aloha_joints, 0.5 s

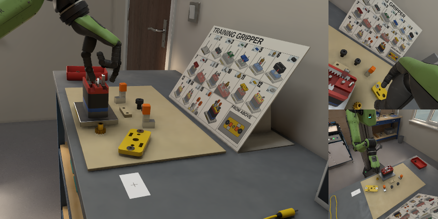R joints 19 18 106 -92 21, 550 -302 155, -4 -8 -100, 92 -40 0, 17, tips 15 24 124, 15 70 126, 7 43 74, -10 40 66. Torso joints 816. Base. Camera 258 -916 340, 58 73 -36, 80 -59 9
[0.339, 0.314, 1.843, -1.613, 0.361, 0.18, 0.015, 0.024, 0.124, 0.015, 0.070, 0.126, 0.007, 0.043, 0.074, -0.010, 0.040, 0.066, 0.816, 0.000, 0.000, 0.000]

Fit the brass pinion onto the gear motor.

[0.221, 0.299, 1.685, -1.330, 0.575, 0.18, 0.015, 0.024, 0.124, 0.015, 0.070, 0.126, 0.007, 0.043, 0.074, -0.010, 0.040, 0.066, 0.817, 0.000, 0.000, 0.000]
